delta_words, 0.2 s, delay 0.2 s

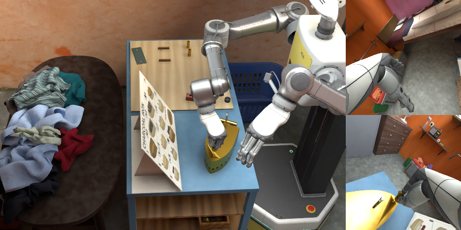R 207 1299 1138, 0 100 0, 47 0 -89, 0, tips 17 39 134, 18 58 136, 7 49 68, -11 46 60. L 271 979 854, 0 100 0, 72 0 70, 104, tips 9 10 133, 25 -112 135, 7 -113 135, -11 -113 131. Base. Camera 1446, 2 71 71, 100 -3 0

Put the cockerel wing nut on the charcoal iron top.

R right 1 down 20 tipaway 0t501514495i503485494r500499501 L right 0 B500500500
